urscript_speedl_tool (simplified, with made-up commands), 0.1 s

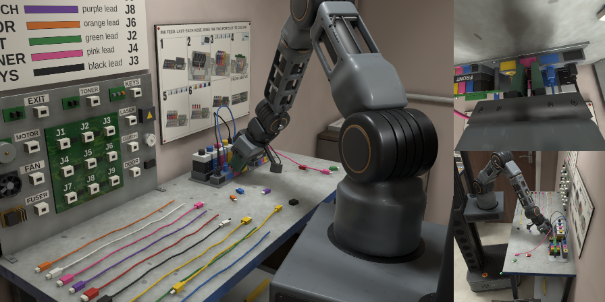R 29 410 1118, -46 83 33, -59 0 -81, 11. Base. Camera 1301, 0 32 95, 100 0 0

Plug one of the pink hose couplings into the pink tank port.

speedl(in_tool([0.000, 0.000, 0.000, 0.00, 0.00, 0.00]), a=5)
rq_move(255)
set_base([0.000, 0.000, 0.00])
